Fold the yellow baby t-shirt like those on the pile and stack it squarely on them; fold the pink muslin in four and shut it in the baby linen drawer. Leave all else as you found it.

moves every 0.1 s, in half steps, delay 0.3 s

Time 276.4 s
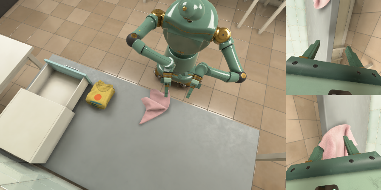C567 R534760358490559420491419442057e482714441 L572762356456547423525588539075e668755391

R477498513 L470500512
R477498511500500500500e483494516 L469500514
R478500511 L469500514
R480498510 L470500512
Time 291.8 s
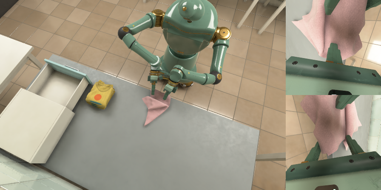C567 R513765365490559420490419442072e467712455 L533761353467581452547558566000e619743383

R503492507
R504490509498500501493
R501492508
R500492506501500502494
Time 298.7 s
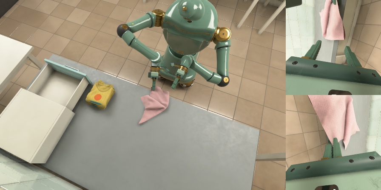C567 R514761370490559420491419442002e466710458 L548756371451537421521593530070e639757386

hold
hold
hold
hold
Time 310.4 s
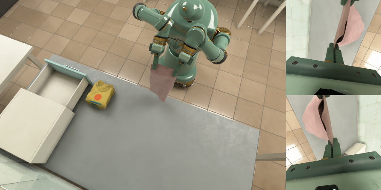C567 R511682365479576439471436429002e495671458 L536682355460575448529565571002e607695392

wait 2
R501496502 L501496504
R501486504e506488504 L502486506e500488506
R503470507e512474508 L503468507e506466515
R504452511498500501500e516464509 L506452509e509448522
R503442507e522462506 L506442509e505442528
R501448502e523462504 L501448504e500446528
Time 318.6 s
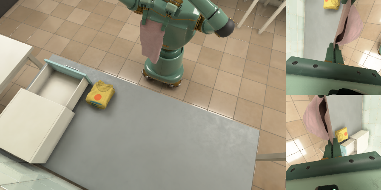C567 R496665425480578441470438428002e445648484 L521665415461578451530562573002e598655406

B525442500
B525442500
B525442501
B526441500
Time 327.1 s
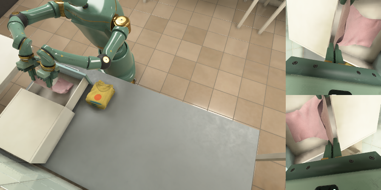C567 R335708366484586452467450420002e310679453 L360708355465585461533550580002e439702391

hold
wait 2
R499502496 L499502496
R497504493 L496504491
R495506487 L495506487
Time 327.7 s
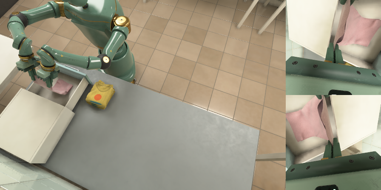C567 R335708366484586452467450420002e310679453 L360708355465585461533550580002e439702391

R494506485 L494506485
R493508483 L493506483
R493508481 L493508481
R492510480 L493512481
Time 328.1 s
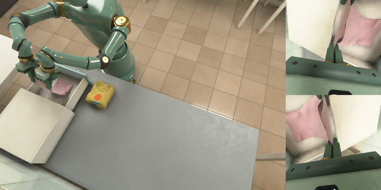C567 R334709363484587453467450420002e311679452 L359709353465585461533550580002e438702391

R492512480 L492514480
R491516478 L491514478
R491516478 L491514478
R491516478 L491516478
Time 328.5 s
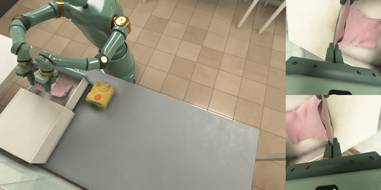C567 R332712359484587453467450420002e313681449 L358712349465585461533550580002e436703392

R490518476497500499500 L491518478498500501500
R493520477 L491520478496500501500
R493520483496500501500 L493522483
R498522494 L498522494
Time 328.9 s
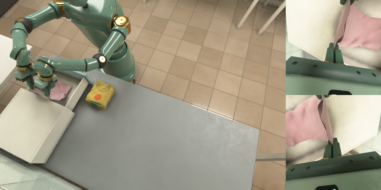C567 R330716354484587453467450420002e316684447 L356716344465585461533550580002e433703393

R501522504500500500500 L502522506
R505522513 L505522513502500499500
R507522519502500499500 L509522516
R507520517504500499500 L507522517504500499500
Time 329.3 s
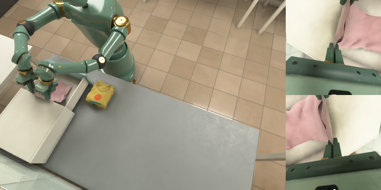C567 R329721351484586451468448421002e317687445 L354721341465584460532551579002e432705394

R506520515 L506520515
R504518511 L504518511
R504516509502500499500 L504516509502500499500
R504512509 L503512507
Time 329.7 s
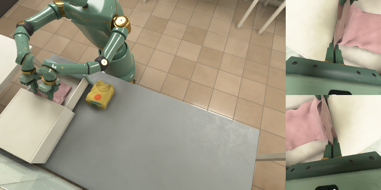C567 R330726354484587453467450420002e313690446 L356726344465585461533550580002e435711393

R503510507502500499500 L502510506502500499500
hold
L501500504
hold
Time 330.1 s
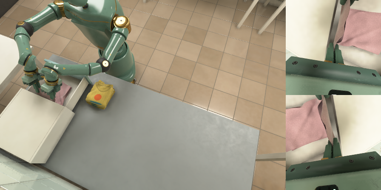C567 R331729356485587453467451419002e312691447 L356729345465586462533549581002e436713392

hold
hold
hold
hold
R502500506502500499500 L501500504502500499500
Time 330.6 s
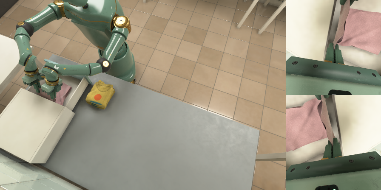C567 R331730356485587454467451419002e312691447 L356730345466586462533549581002e436713392

R504502509 L503502507
R505504513503502497500 L505504513503502497500
R507506517503502497500 L506506515503502497500
R507508519505502496500 L507508517505502496500
R508510520506502498500 L509508516505502496500
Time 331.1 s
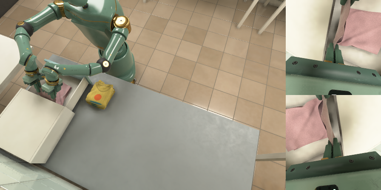C567 R331730357485588455467452419002e312691447 L357730346466587463533548581002e436713392

R509510522506504498500 L509510518505504496500
R510510524505504496500 L508512520505504496500
R510510524507502495500 L508512520507502495500
R510512524507502495500 L509512522507504495500
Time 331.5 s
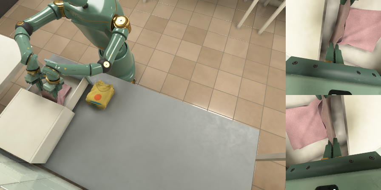C567 R333732361486590458464456418002e310692448 L358732349468589466536544582002e437714392

R510514526507504495500 L509514522505504496500
R510516526505504496500 L509514522506504498500
R508516527506504498500 L509514522507504497500
R508514527507504497500 L509516522507504495500
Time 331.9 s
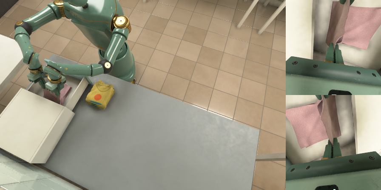C567 R335735365488592462461460417002e308693449 L360735354470591471540540583002e439716392

R510512526507504495500 L508514520507504495500
R510512524507504495500 L508512520507502495500
R510512524507502497500 L507512523507502495500
R507512523507502497500 L506512521507504495500
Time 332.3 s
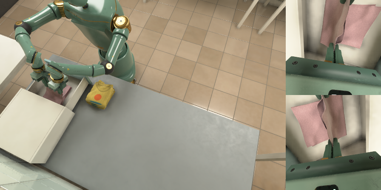C567 R337738371490593466457465417002e306694451 L362739358471593476543535583002e441718391

R507512523507502497500 L507512519507504497500
R508510520507502495500 L507510519507502497500
R507510519507502495500 L507510517506502498500
R507508517506502498500 L505508513505502496500
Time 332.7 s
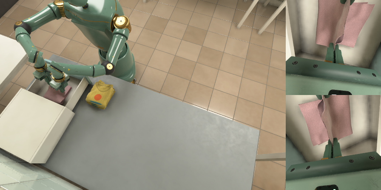C567 R339741376491595470455470416002e305695452 L363741363474595481546530584002e442719391

R505506513506502498500 L504508511505500496500
R504504509 L504504509504500499500
R502502506
L501500504
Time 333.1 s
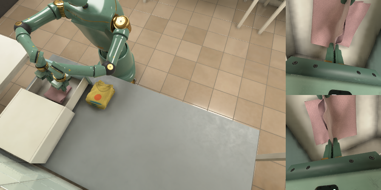C567 R340744379493596475453474416002e304696452 L364744366475596485547525584002e443720391

hold
L501498502
hold
R501498502
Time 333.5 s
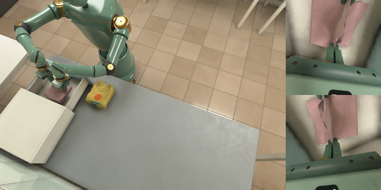C567 R340744380494597476452476415002e303696452 L364744367476596486547524585002e443721391

hold
L500498500
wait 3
R501498502500500500515 L501498502500500500514
R501498502500500500510 L501500502500500500510
hold
hold
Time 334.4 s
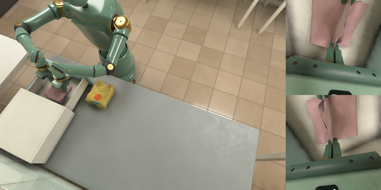C567 R340744380494597476452476415002e303696452 L364744366476596486547524585002e443720391

R501500502500500500514 L500498500500500500514
hold
hold
R500498500 L501498502
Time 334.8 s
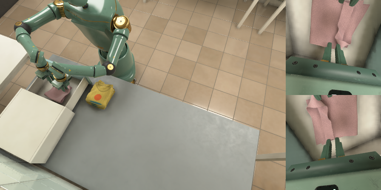C567 R340744380494597476452476415012e303696452 L364744366476596486547524585012e443721391

R500498500500500500512 L501498502500500500512
hold
R501498502
hold
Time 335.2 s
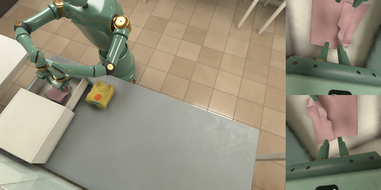C567 R340744380494597476452476415038e303696452 L364744366476596486547524585037e443720391

R501494502500500500506 L501496502500500500506
R501490502498500501500 L501490502498500501500
R501484504 L501484504
R502480506496500501500 L502480506496500501500
R503478507496500501500 L503476507496500501500
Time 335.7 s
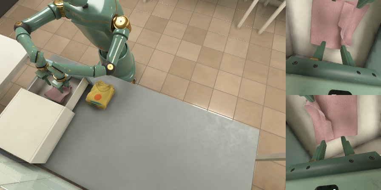C567 R340744380494597476452476415044e303696452 L364744366476596486547524585044e443720391

R504476509494500502500 L504474509494500502500
R504474511495498504500 L504474511494498502500
R504472511495498504500 L508472514494498502500
R504472511495498504500 L508470514494498502500
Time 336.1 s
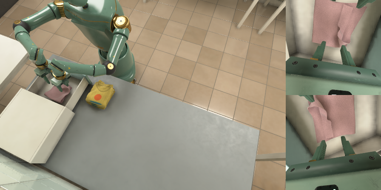C567 R341740381493596473453473416044e303694453 L365740367475595484547527584044e443718391

R504470511496498501500 L505470513496498501500e505490496
R504470511496496501500 L503470512497498503500
R503470507497496503500 L504470511497496503500
R503468507497496503500 L506468510497496503500
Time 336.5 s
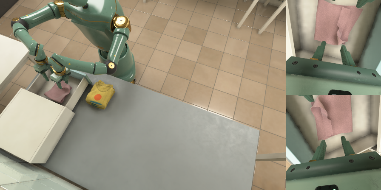C567 R342734383491595469455468417044e302691455 L366734370473594479545531584044e446715390

R504470509497496503500 L505470513496496501500
R503472507497496503500 L504472509496496501500
R502474506 L504474509497498503500
R502474506496498501500 L503474507499498503500
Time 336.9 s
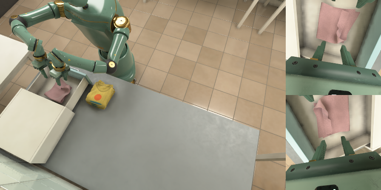C567 R342728385490594467458466416044e301688456 L367728372471593476542534584044e447712389

R502476506496496501500 L503476507499496503500
R501480504 L502480506
R501484502501498502500 L502484506498498501500
R501490502 L501490504
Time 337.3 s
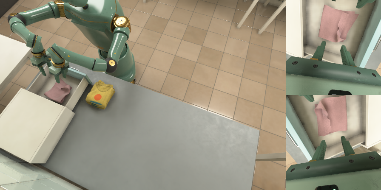C567 R343722386489593464460463416044e301684457 L367722374471592474540536584044e448708388

L501494502
R501498502
hold
L501498502
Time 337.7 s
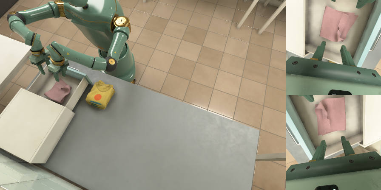C567 R343720386489593464462463415044e301682458 L368720375470592473538538584044e448705388

R503500497500500500497 L504498500
R505506491502500499507 L514498497
R509512484504500499506 L523498493501498502500
R512514480504502499500 L529496493
R513516478506502498495 L533496491
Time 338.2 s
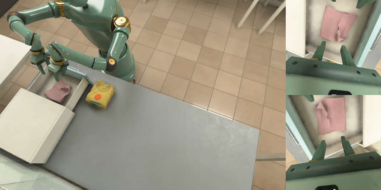C567 R343720386489593464462463415042e302682458 L368719375470592473538538584044e448705388

R514520475507502495500 L539494489500498500500e531504496
R515524473507500495494 L542496487e535506497
R515526473507500497500 L544496487500498500500e537504496
R513528473507502497494 L546496486500498500500
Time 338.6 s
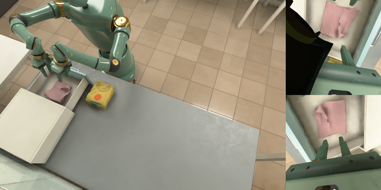C567 R345723382490594468460467414033e306684454 L374719373470591473537538585044e454705387

R513532473509502496500 L545494484
R513534473509502494493 L544494487500498500500
R512532476509502494500 L542496487
R511534478509502496496 L539496489502498499500
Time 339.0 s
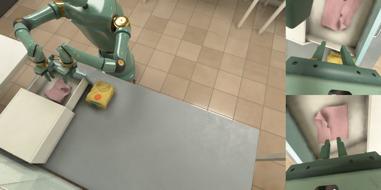C567 R348729376493596474459473413021e312687448 L383718369470591472536538585044e462706386

R509534479509502496500 L536496488
R508536482509502494500 L530494490500498500500
R506536483509502494500 L526496494
R505534485507502497491 L516496498
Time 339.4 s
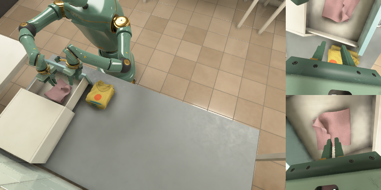C567 R350736370496598482457482412009e319691443 L392718366470591472535538586044e470706387

R504532490507500497500 L508498499
R503532492507500497500
R502532495507502497500
R501528497
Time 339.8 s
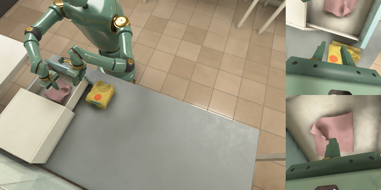C567 R352744366499599489455489411000e326695439 L397717365470591472534537586044e475706387

R501524502
R501516502500500500500
R501506502
hold
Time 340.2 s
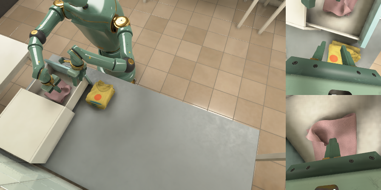C567 R352752365501600494454495411000e330700437 L397717364470591472534537586044e475706387

hold
hold
R501500504
R502500510
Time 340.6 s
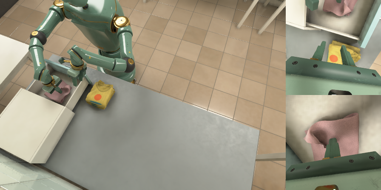C567 R352753365501600494454495411000e330701437 L397717364470591472534537586044e475706387

R501500514502500499500
R502500516504500499500
R504498516506500498500
R505498517506500498500
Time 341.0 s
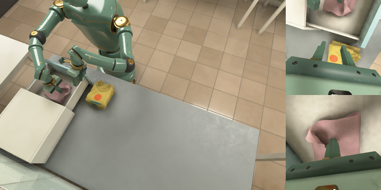C567 R352754366501600494454495411000e329701437 L397717364470591472534537586044e475706387

R505496517506500498500
R505494517506500498500
R506492519507498497500
R506492519507500497500
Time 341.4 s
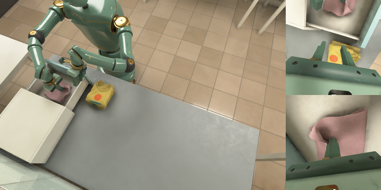C567 R353754369503600498454499411000e327701438 L397717364470591472534537586044e475706387

R506492519507500497500
R506492519507500497500
R507494519507500497500
R507496519507500497500
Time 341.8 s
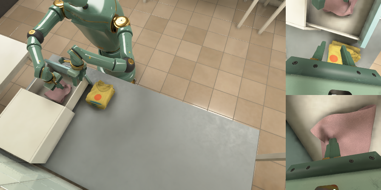C567 R354753373505600503454504411000e326700439 L397717364470591472534537586044e475706387

R507498519507500497500
R507498517506500498500
R506498515506500498500
R505498513506500498500
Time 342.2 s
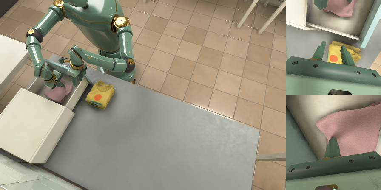C567 R355752377507599508454510412000e325699439 L397717364470591472534537586044e475706387

R504500511506500498500
R504500509
hold
hold
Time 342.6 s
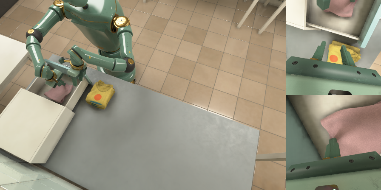C567 R357752379508599512455515412000e324699439 L397717364470591472534537586044e475706387

hold
R500484500498498501500
R499468498494498502500
R497456497491498504500
R497448497489498504500
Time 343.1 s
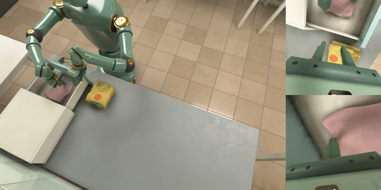C567 R357752380509599513455516412000e324699439 L397717364470591472534537586044e475706387

R500442500487498505500
R503436501486498508500
R501434504484498509500
R505434507484498509500
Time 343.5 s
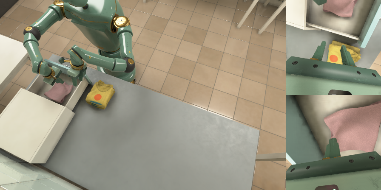C567 R356743379506600507456509411000e323694441 L397717364470591472534537586044e475706387

R506440510482496509500
R506448515481496512500
R509454522483496511500
R510460526484498509500
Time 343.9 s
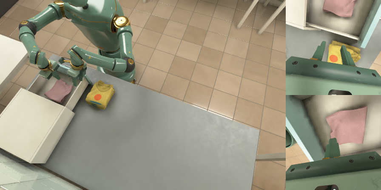C567 R357730380501600496457496410000e321686444 L397717364470591472534537586044e475706387

R512470525488498507500
R508478520490498506500
R505488513
hold
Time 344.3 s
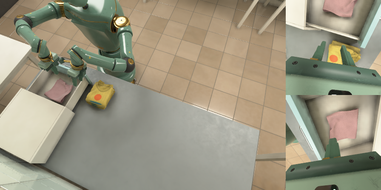C567 R359720384493598482460481410000e317679448 L397717364470591472534537586044e475706387

R501498502
hold
R501498504 L503498501500500500505
R505500513498500501500 L513498499
